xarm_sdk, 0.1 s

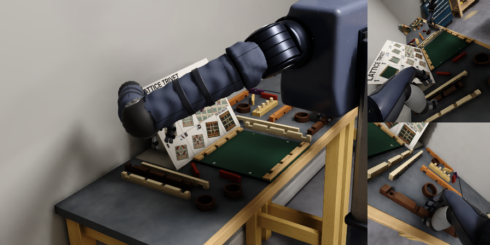R 365 -547 23, 0 0 -100, 100 8 0, 13, tips 15 31 125, 24 59 126, 6 60 125, -10 40 64, -21 39 58. L 510 180 152, 0 0 -100, -14 99 0, 43, tips 15 -17 124, 24 -76 125, 6 -76 125, -10 -40 66, -21 -39 59. Base. Camera -624 1194 866, 66 -64 -39, -72 -70 -6
right.set_servo_cartesian([364.8, -547.0, 23.4, -179.9, -0.2, 94.6])
right.set_gripper_position(117)
right.move_thumb(15.0, 31.2, 124.6)
right.move_index(24.4, 59.0, 126.2)
right.move_middle(6.0, 60.0, 125.0)
right.move_ring(-9.8, 40.1, 64.2)
right.move_little(-21.0, 39.1, 58.4)
left.set_servo_cartesian([509.8, 179.8, 152.3, -180.0, -0.2, -172.0])
left.set_gripper_position(385)
left.move_thumb(15.2, -17.4, 123.9)
left.move_index(23.8, -76.0, 125.4)
left.move_middle(6.0, -75.9, 125.4)
left.move_ring(-9.9, -39.8, 66.0)
left.move_little(-21.3, -38.6, 59.4)
base.move(0.0, 0.0, 0.0)

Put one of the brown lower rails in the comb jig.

right.set_servo_cartesian([364.9, -547.0, 23.1, -179.9, -0.3, 94.6])
right.set_gripper_position(0)
right.move_thumb(17.1, 54.1, 115.8)
right.move_index(21.4, 46.0, 121.2)
right.move_middle(5.9, 50.9, 120.4)
right.move_ring(-9.8, 40.1, 61.2)
right.move_little(-20.0, 39.1, 55.4)
left.set_servo_cartesian([509.9, 179.8, 152.3, -180.0, -0.2, -172.0])
left.set_gripper_position(387)
left.move_thumb(15.2, -17.3, 123.9)
left.move_index(23.8, -75.8, 125.1)
left.move_middle(6.0, -76.3, 125.8)
left.move_ring(-9.5, -40.3, 66.5)
left.move_little(-21.1, -38.6, 59.3)
